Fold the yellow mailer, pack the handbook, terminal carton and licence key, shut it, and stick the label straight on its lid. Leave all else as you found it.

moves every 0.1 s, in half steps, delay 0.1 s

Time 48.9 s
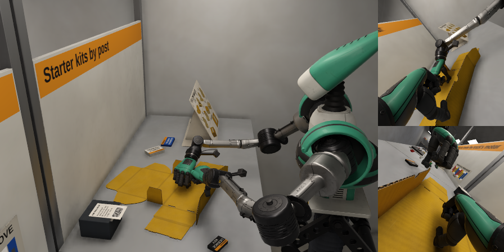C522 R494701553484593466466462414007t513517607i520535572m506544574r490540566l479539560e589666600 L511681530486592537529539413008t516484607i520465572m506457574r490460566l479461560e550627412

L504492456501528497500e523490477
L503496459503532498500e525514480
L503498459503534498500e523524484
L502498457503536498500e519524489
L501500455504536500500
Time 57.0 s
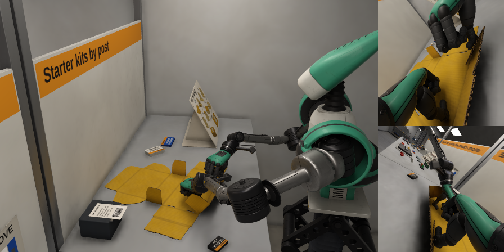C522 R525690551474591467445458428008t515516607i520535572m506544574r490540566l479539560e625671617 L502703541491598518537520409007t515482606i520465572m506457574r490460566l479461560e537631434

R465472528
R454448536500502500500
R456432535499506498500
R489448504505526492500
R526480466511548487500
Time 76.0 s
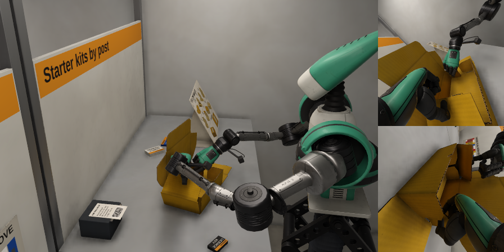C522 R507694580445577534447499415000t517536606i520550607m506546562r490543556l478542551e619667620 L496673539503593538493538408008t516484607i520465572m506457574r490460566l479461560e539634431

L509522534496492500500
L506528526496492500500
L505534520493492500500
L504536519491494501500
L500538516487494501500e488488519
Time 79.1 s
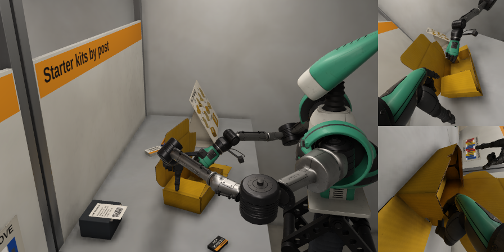C522 R507694580445577534447499415000t517536606i520550607m506546562r490543556l478542551e619667621 L488662516500598518498518402072t515512623i516395624m506457574r490460566l479461560e541623423

R496522505500498496500 L491522468521524504500t500484502i500511502
R494520506500496496500 L490538459528530504500t500484501i500512501e513530490
R492518507 L490548467528528504500t500487500i500513500
R492516510501496497500 L493556481524520502500t500489500i500511500
R492512510 L498560497520514498500t499487500i499512500
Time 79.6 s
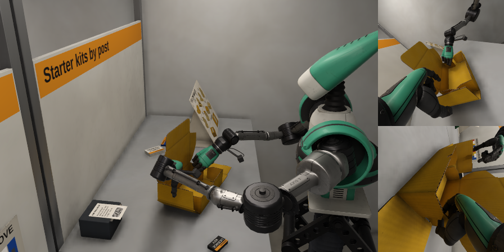C522 R506694580445577532449500414000t517536606i520550607m506546562r490543556l478542551e618666621 L487669509502593536478535409044t515493624i516411625m506457574r490460566l479461560e544631422

R493510511500498496500 L500554504513508495500t499487500i499512500
R493508509498498497500 L501548506509504495500t500490500i500511500
R495508508499498498500 L500530504t500491500i500512500
L499514503502500499500t501499499i501505499
Lt501487497i502516497m500500498r500500498l500500498
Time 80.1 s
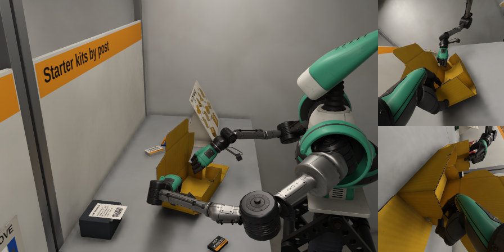C522 R505694581446578531451500413000t517536606i520550607m506545562r490543556l478542551e617665622 L487680510506589544475544414019t515477625i515429626m506457574r490460566l479461560e543637425

L500502504502502499500t503474492i504527491m500500497r500500497l501500497
L509502523507506500500t503467488i504531487m500500497r500500497
L519504544512512500500t502478492i502518492m500500497r500500497l501499497
L526506559513514502500t499514504i497483505m500500503r500500502l500500502e488514526
Rt503519488i504485487 L528512567508514502500t499517505i496481505m500501503r500500502l500500502
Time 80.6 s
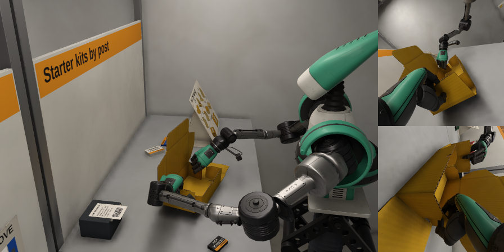C522 R505694581446578531450500413000t517535606i519550608m506545562r490543556l478542551e617665622 L489679515508587549470549418000t515462621i517446621m506457570r490460562l479460556e542639428

L527524561495508508500t500518504i497481504r500499503l500501503
L520530546479500512500t500511502i498490501m500500502r500500502
L512530528465496516500t500506501i500501500m500499501r500500501l500500501
L509528518457494518500t500502500i501506499
L506530515454494520500t500497500i501508499
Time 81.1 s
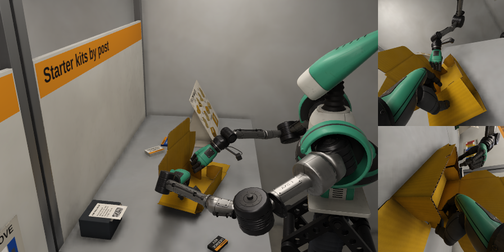C522 R505694582446578531450500413000t517535606i519550608m506545562r490543556l478542551e617665622 L494685525501594534464532412028t514484626i514426626m507457574r490460566l479461559e539636431

L505524513454494520500t501492499e481456516
L504520511460494519500t501490499
L502516508465494516500t502488499
L501510506480496510500t502487499
Lt502486499
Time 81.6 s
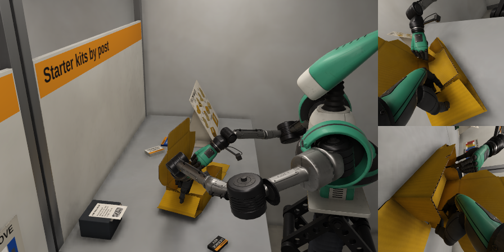C522 R505694582446578531450500413000t517535606i519550608m506545562r490543556l478542551e617665622 L494690526484599499467494406023t514482625i515432625m507456574r490460566l479461559e535628436

Lt502485498
L502504503500500500500t502485498
Lt502484497
Lt502483497
Lt503483496
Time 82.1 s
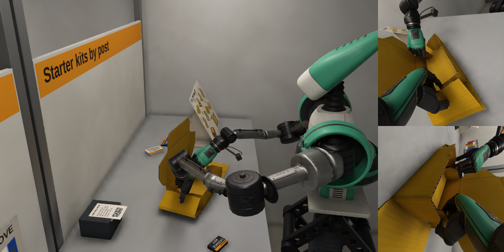C522 R505694581446578531450500413000t517535606i519550608m506545562r490543556l478542551e617665622 L494690526483598497468492406020t514479625i515432625m507456574r490460566l479461559e535627436

L503506505496500500500t503482496
L504514507487498505500t503482496
L502520508478496511500t502489497
L501520506477496512500t501494498
L500514504482498509500t500497499
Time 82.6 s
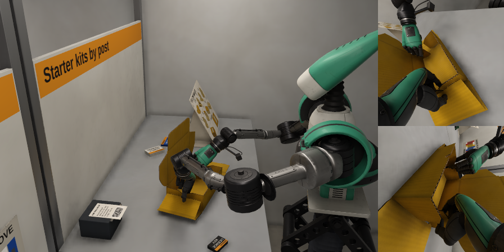C522 R505694581446578531450500413000t517535606i519550608m506545562r490543556l478542551e617665622 L494692527478597486470480407006t516465622i515432625m507456574r490460566l479461559e533625440

Lt500499500
Lt500501501
Lt500502501
Lt500503501
L500498500t500504501
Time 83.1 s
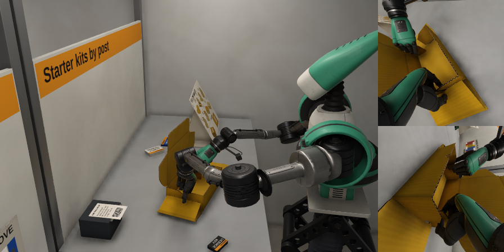C522 R505694581446578531450500413000t517536606i519550608m506545562r490543556l478542551e617665622 L495694527476595481471474408007t516467623i515432625m507456574r490460566l479461559e533625442

L502482503507496496500t499505501
L503464505516494493500t499506501e505490481
L502448503523496491500t499504501
L502438499524500490500t500503500
L498432492526502489500
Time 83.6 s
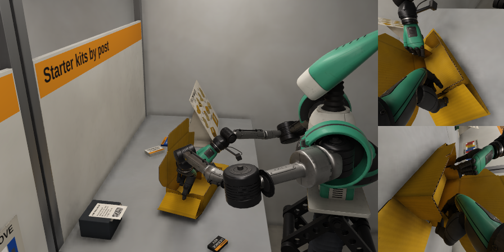C522 R505694581446578531450500413000t517536606i519550607m506545562r490543556l478542551e617665622 L495686528480598491473486405015t515474625i515432625m507456574r490460566l479461559e534623436

L495428487528504488500
L492422482528504488500
L488420477527502486500t500499500
L480434458525496487500e520494463
Rt502518488 L473458439522490487500t500499500e526500457
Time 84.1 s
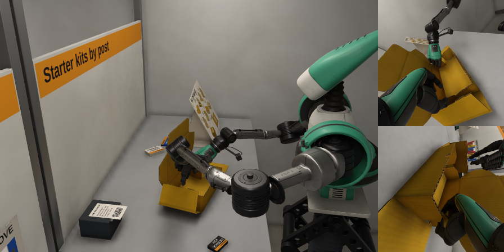C522 R505694581446578531450500413000t517536606i519550607m506545562r490543556l478542551e617665622 L494666524490598515470511405016t515475624i515432625m507456574r490460566l479461559e539623427

L467480422521486488500e531504451
L467494417516484488500
L469500425513484490500
L474500441511486491500
L487500466
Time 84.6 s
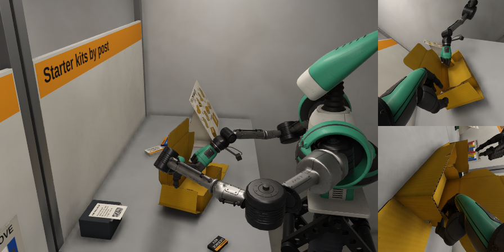C522 R505694581446578531450500413000t517536606i519550607m506545562r490543556l478542551e617665622 L487662506497596529484528405015t515474624i515432625m507456574r490460566l479461559e546625417

L495500487
hold
hold
hold
hold
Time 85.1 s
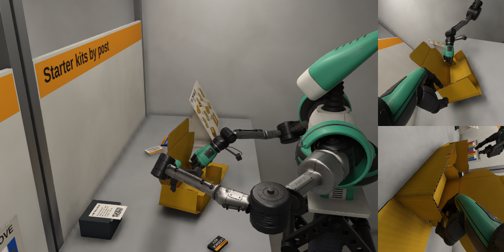C522 R505694581446578531450500413000t517536606i519550607m506545562r490543556l478542551e617665622 L486662504497595530486530406015t515474624i515432625m507456574r490460566l479461559e546625416

hold
L502498499
hold
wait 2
R500508500 L494528482516504493500
R498506501 L490556467534508487500
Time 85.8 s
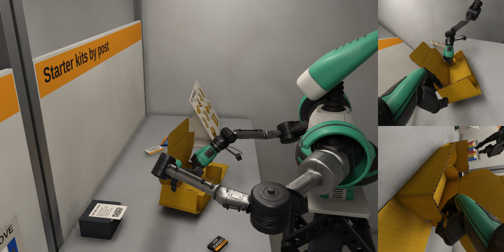C522 R505694581446578531450500413000t517536606i519550607m506545562r490543556l478542551e617665622 L486662503498595531486530406015t515474624i515432625m507456574r490460566l479461559e547626416

L489580462545508482500
R497504499 L492584475546508484500
R497504502 L499586494542506484500e499582542
R498502504 L503580510535504488500e498586552
R498502504 L506572515529504490500e500576558
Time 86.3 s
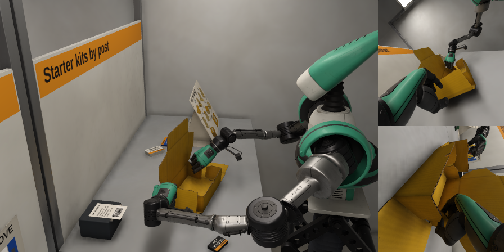C522 R504694581446578531450500413000t517536606i519550607m506545562r490543556l478542551e617665622 L485681499513577563487564424015t515474624i515432625m507456574r490460566l479461559e547644424

L505560513524504490500e495560559
R498502501 L503538510515502494500e497536541
Le499514517
L500500500500500500500
hold
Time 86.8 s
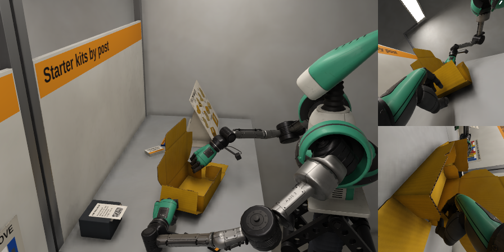C522 R504694581446578531450500413000t517536606i519550607m506545562r490543556l478542551e617665622 L486691501518566573489575435015t515474624i515432625m507456574r490460566l479461559e547652432

hold
hold
L506500515503502501500
L513498530505502501500e507520508
L516494539508504502500e510526513
L514490536508504502500e510526513
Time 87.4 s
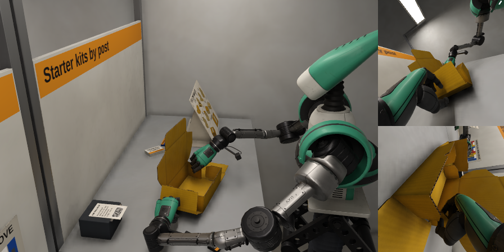C522 R504694581446578531451500413000t517536606i519550607m506545562r490543556l478542551e616665622 L488690506519564575487577437015t515474624i515433625m507456574r490460566l479461559e548655433

L514486536507506503500e508520514
L514484536503506505500e507518512
L515484537500504507500
L515486537495504508500
L516486539487504513500
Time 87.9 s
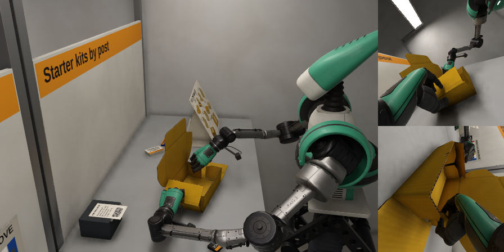C522 R504694581446578531450500413000t517536606i519550607m506545562r490543556l478542551e616665622 L492686515519564575481577439015t515474624i515433625m507456574r490460566l479461559e550659435

L515488540479502515500
L515490540471500517500i501500500
L515492540466498518500
L513494534467498515500t500499500
Rt501518488 L512496528472498512500
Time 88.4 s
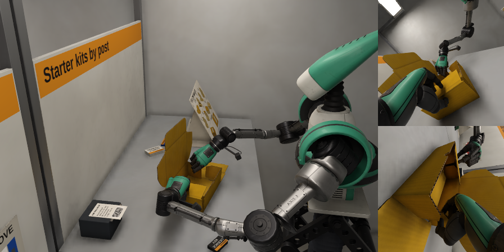C522 R504694581446578531450500413000t517536606i519550607m506545562r490543556l478542551e616665622 L495685524509582556471556422016t515475624i516432625m506456574r490460566l479461559e548654432

L507498516484498507500t500496499i500503499
L502500508t500492499i500507499m500500498r500500498l500500498
Lm500500497r500500497
L500500500500500500500m500500497r500500497l501500497
Lt500493499i500505499m500500497r500500497
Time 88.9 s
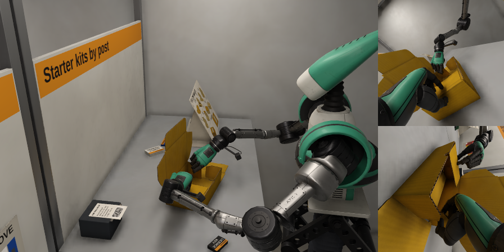C522 R504694581446578531450500413000t517536606i519550607m506545562r490543556l478542551e616665622 L496685526505586550470549418011t515472624i515436625m507456571r490460563l479461557e547652431

Li500505499m500500497r500500497l501499498
Lm500500497l500499498
Lt500496499i500502500m500500497r500499498
Lt500497499i500501500m500500499
Lt500498499i500499500r500499500
L500500504490498503500m500500502r500500501l500500501e493484497
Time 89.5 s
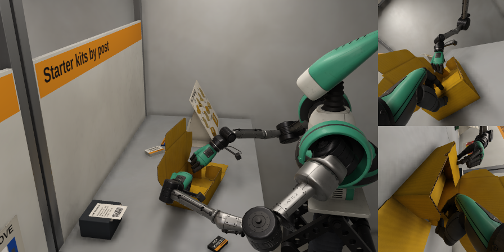C522 R504694581446578531450500413000t517536606i519550607m506545562r490543556l478542551e616665622 L496685526505586550470549418010t515471624i515437625m507456567r490459560l479460555e547652431

L503502510476496507500t500499500m500500503r500500502l500500502
L504504511463494513500r500500502l500501502
L506510510458494516500m499500502r500500502
L504514511456494517500m499500502r500500502l501501502
L503520510456494517500
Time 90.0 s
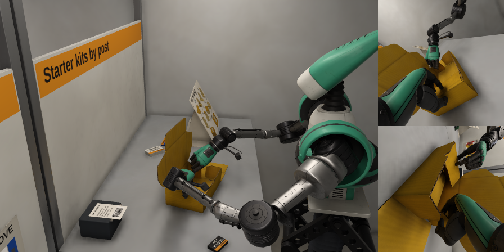C522 R504694581446578531450500413000t517536606i519550607m506545562r490543556l478542551e617665622 L497686527495596527471525408011t515471624i515436625m506456571r490459563l478461557e543645431

L503522510458494516500
L504524507462496514500m500500501
L502518503473496509500r500500501
L500512500i500500501
hold
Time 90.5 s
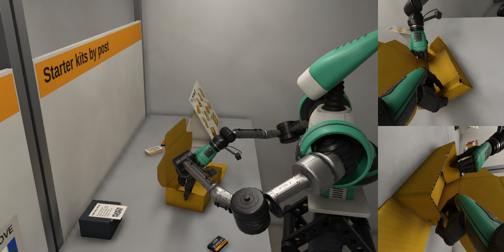C522 R504694581446578531451500413000t517536606i519550607m506545562r490543556l478542551e617665622 L497689528484599498474493404012t514473625i515435625m506457572r491459564l479461558e539641436

hold
Li500501499
L500508500496500500500m500500501
L500514500486498504500t501498500
L501520502479498508500
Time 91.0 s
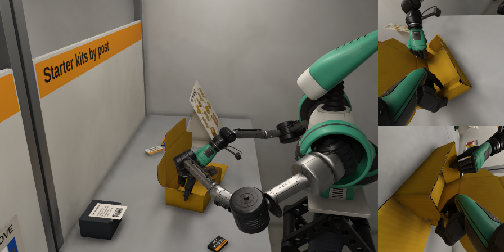C522 R504694581446578531450500413000t517536606i519550607m506545562r490543556l478542551e617665622 L497690528483598495474491404012t514473625i515434625m506457573r491459565l479461558e538640437

L501522502476498510500
L501520502477498509500e487488524
L500512500486498504500
L499506498494498501500
hold
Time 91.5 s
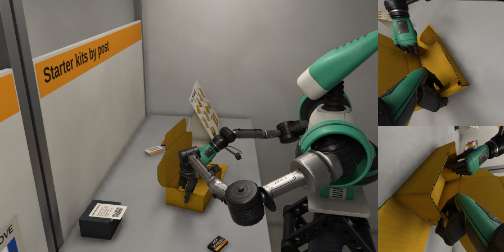C522 R504694581446578531450500413000t517536606i519550607m506545562r490543556l478542551e617665622 L497693528477595479478474406012t515472625i515434625m506457573r491459565l479461558e536638441

hold
Lt500494498i500505499
Lt501484495i502516496m500500498r499500499l500499499
L499504498t501483495i502517496m500500497r499500497l500499498
Lt502483495i503517495m500500497
L498504497t502481494i503517494m500500497r500500497l500500498
Lt502480494i503518494r500499498l500500498
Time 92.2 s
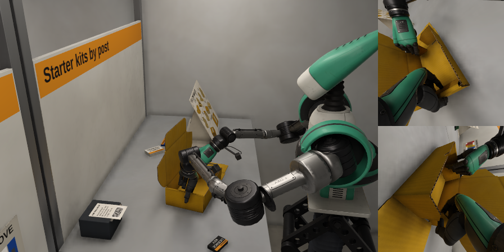C522 R504694581446578531451500413000t517536606i519550607m506545562r490543556l478542551e617665622 L497693528477595480478474406010t515471624i515436625m506457570r490459562l479460556e536638441

Lt502479493i503519494m500500498r500499498
L499504494
Lt502477492i503521492m500499498
L497504495t502477492i503523492r500500499l500499499
L497504495t502475491i504524491
hold
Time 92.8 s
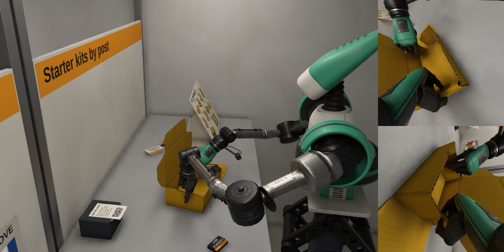C522 R504694581446578531451500413000t517536606i519550607m506545562r490543556l478542551e617665622 L497693528477595480478475406010t514470624i515436625m506455567r490459559l478459554e536638441

Lt503473490i505525490m500500499r500499499l501500499
L497504495i505526489
L499504494t503472489i504527489m500500499
Lt501471488i501528488m500500499r500500499
L499504494t502470487i504529487
Lt504469487i506529487m500500499
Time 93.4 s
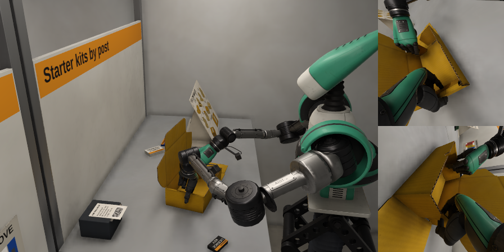C522 R504694581446578531451500413000t517536606i519550607m506545562r490543556l478542551e617665622 L497693527477595480478475406009t515470624i515437625m506456565r490458558l479459553e536638440

L497504495t504468486i506531486r500499499l500499499
hold
Lt504467485i506533485m500500499
hold
Lt504465484i507534483r500500499l500500499
Lt503466485i506534484
Rt500518488 Lt501483494i502517494
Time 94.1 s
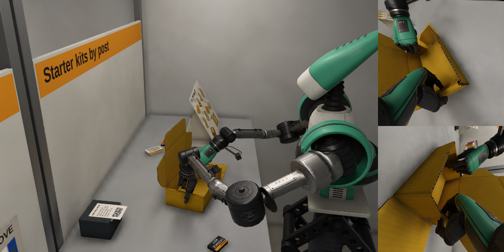C522 R504694581446578531451500413000t517536606i519550607m506545562r490543556l478542551e617665622 L497693527477595480477475406008t515469624i515436625m506456564r490457557l478458551e537639440

Lt501500500i501500500r500500501l500500501
Lt501501500i501499500r500500501
Lt501502500i501499500
Li500499500
Lt500501500
L498502501
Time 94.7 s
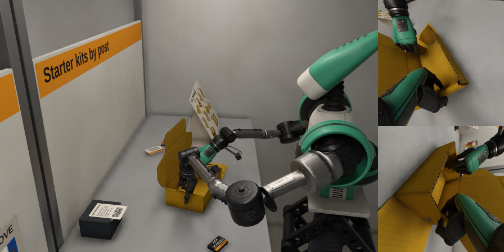C522 R504694581446578531451500413000t517536606i519550607m506545562r490543556l478542551e617665622 L497693527477595479478474406013t515472624i516433625m506456564r490457558l478458552e536638440

L500502504
L501502506
hold
hold
Lt500499500i500499501m500501503r500501502l501501502
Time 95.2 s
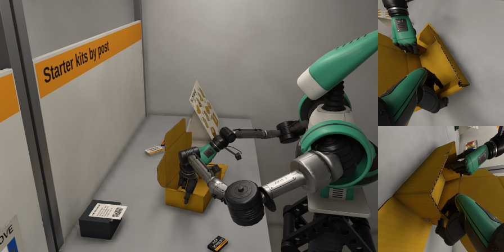C522 R504694581446578531451500413000t517536606i519550607m506545562r490543556l478542551e617665622 L497694527477595479478474406015t515474624i516433625m506456564r490457558l478458552e536639441

Lt501485496i501513497m500501509r500502507l501502506
Lt503471490i504527490m500501506r500501504l501502504
Lt504462483i506535483m500499500r500500499l500500499
Lm500500497r500500497l500500498
L500500500t504463483i506532484m500500497r500500497l501499498
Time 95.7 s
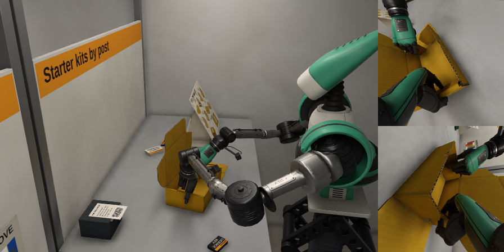C522 R504694581446578531451500413000t517536606i519550607m506545562r490543556l478542551e617665622 L497694527477595479478474406009t515470624i516437624m507456569r490459561l479460555e536639441

Lm500500497r500499497l501499498
L500500500m500500497
Li505527486m500500497r500499498l500500498
L500498500t504467484i504518491m500500497r499499498l500499498
hold
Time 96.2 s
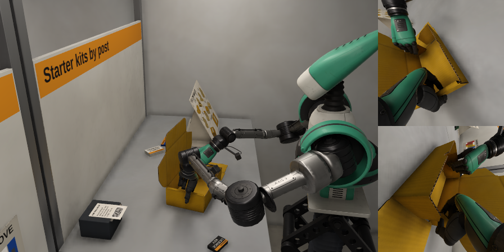C522 R504694581446578531450500413000t517536606i519550607m506545562r490543556l478542551e617665622 L497694527477595479478474406000t516466623i517448621m507455565r490458557l479459552e536639441

L499500498
hold
L499500498
hold
L498500497
hold
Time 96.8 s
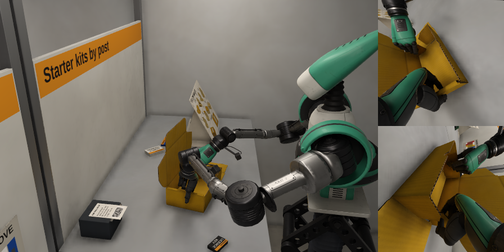C522 R504694581446578531450500413000t517536606i519550607m506545562r490543556l478542551e617665622 L497694527477595479478474406000t516465623i517446622m507454564r490457556l478458551e536639440

hold
L498500497
hold
hold
L499500498
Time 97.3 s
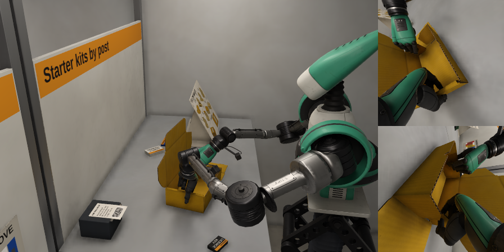C522 R504694581446578531451500413000t516536606i519550607m506545562r490543556l478542551e617665622 L496694526477595479478474406000t516465623i517446622m507454564r490457556l478458551e537638440

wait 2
L499500498503500498500
Rt501518487i504485488 L500498496513502495500t504473487i503515493
L499494494526502489500t503476489i502512495m500501499
L498492492534504487500t503478491i502509496m500501499
L497492490538504486500t503479491i501508496
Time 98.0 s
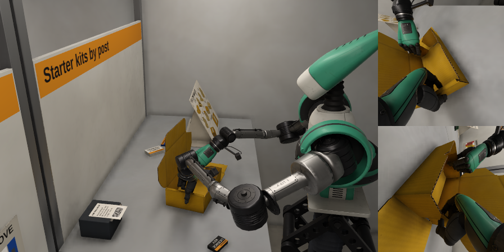C522 R504694581446578530451500413000t516536606i519550607m506545562r490543556l478542551e617665622 L496693526483598492475488404001t516466623i517446622m507453562r490457556l478458551e539640436

L498490492540504485500t503481492i501506497
L498490492540504485500t502482493i500505498
L496490493540504485500i500504499
L496492493538504486500t502477492i501509497
L497498495532504488500t502478492i502511496
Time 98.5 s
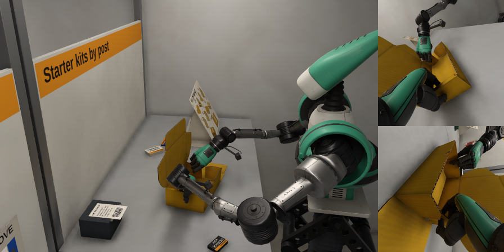C522 R504694581446578530451500413000t516536606i519550607m506545562r490543556l478542551e617665622 L496691525494597525471522407000t516464623i516444623m507454563r490457556l478458551e545646430

L498504497523502491500t502480493
L500512500513502495500t502484494i502510496
L500516500t502487496i501507498
L501514502t501490497i500504499
Lt501492498i500503500
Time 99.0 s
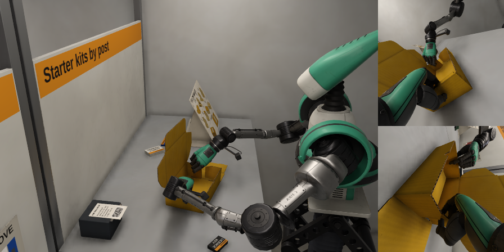C522 R504694581446578531451500413000t516536606i519550607m506545562r490543556l478542551e617665622 L496692524498593536471533410000t516463623i516443624m507454563r490457556l478458551e546649430

Lt501494498i500501499
Lt501496499i500501500m500501500
Lt500497499i500499500m500502501r500500501l500501501
Lt500496499i500501500m500502503r500501502l500501502
Lt500495499i500503499m500501502r500500501
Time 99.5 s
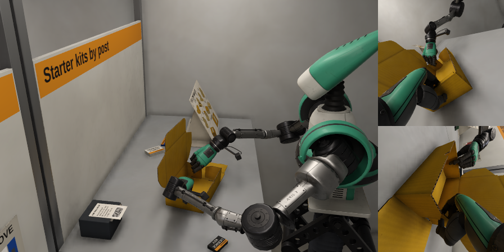C522 R504694581446578531451500413000t516536606i519550607m506545562r490543556l478542551e617665622 L496692524498593536471534410001t516464623i516441625m507455564r490458557l478459552e546649430

Li500503499
L501514502t500498499i500501499
L501516502t500500499i501500500l500500499
L501518502t500501500i500499500
L501520502t500502500i500498500e498500501
L501522502m500500501
